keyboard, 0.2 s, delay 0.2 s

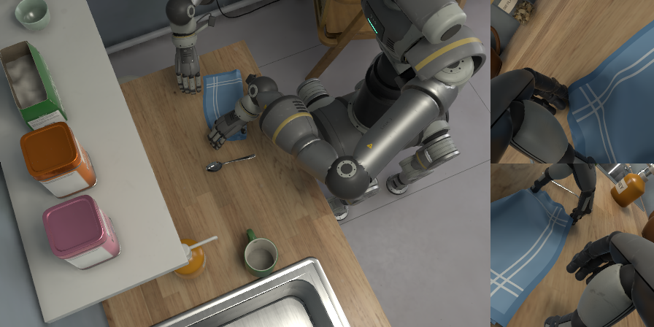R -135 1222 732, 0 100 -2, 14 -2 -99, 50, tips 12 8 104, 18 70 105, 4 71 106, -10 71 102, -23 73 92. L -42 1263 584, 4 99 -10, 95 -1 30, 74, tips 12 3 105, 18 -86 105, 3 -82 105, -11 -82 102, -23 -81 89. Camera 1275, 0 93 37, 100 0 0

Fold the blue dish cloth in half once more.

L> r8 s1 x7 thumb 0 1 0 middle 0 1 0 ring 0 1 0
